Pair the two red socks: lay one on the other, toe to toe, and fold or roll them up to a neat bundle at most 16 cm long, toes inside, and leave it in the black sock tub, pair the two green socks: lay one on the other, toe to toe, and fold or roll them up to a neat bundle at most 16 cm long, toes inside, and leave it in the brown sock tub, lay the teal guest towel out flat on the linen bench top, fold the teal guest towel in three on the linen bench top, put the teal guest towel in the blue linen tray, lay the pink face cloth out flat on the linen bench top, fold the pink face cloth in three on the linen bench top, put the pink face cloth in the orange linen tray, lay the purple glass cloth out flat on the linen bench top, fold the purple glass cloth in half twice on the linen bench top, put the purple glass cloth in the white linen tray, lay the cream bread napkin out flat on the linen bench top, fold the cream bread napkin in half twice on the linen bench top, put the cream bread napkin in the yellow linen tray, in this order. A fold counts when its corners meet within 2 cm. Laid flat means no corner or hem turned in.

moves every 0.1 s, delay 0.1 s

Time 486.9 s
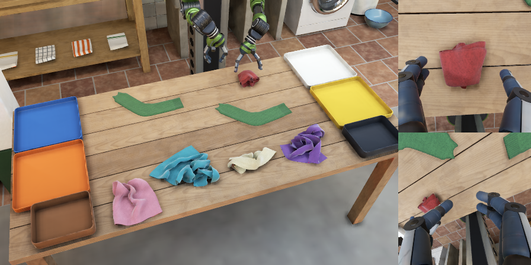C548 R512791640500600500400500509040t500471645i512528647m488528647e481766721 L561829669507593463402500481126t500572645i512429647m488429647e578768779

L501526494
L501526494
L501526495
L500522497
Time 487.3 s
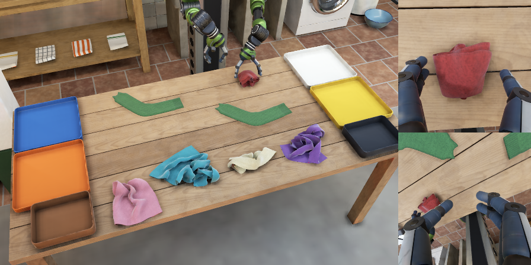C548 R512791640500600500400500509040t500471645i512528647m488528647e481766721 L561838666507593464402500481126t500572645i512429647m488429647e577768775

L500516498
L500510500
hold
hold
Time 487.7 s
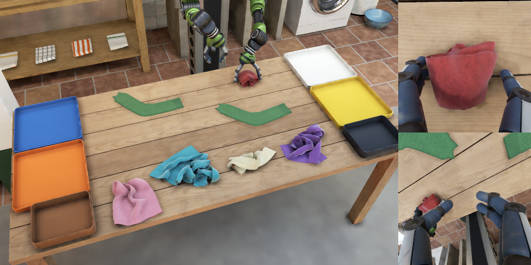C548 R512791640500600500400500509040t500471645i512528647m488528647e481766721 L561843665507593463402500481126t500572645i512429647m488429647e577767773

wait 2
Lt500491500i500508500m500508500
Lt500488500i500512500m500512500
Lt500488500i500511500m500511500
Lt500489500i500511500m500510500
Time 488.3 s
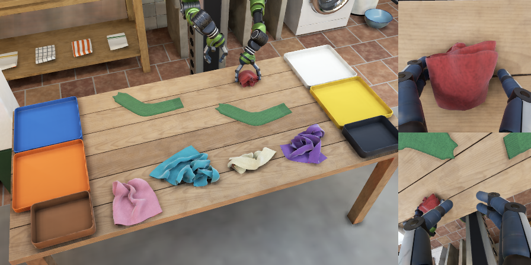C548 R512791640500600500400500509040t500471645i512528647m488528647e481766721 L561843666507593463402500481111t500565646i512436647m488437647e577767772

Lt500488500i500511500m500511500
Lt500488500i500511500m500511500
Lt500488500i500511500m500511500
Lt500488500i500511500m500511500
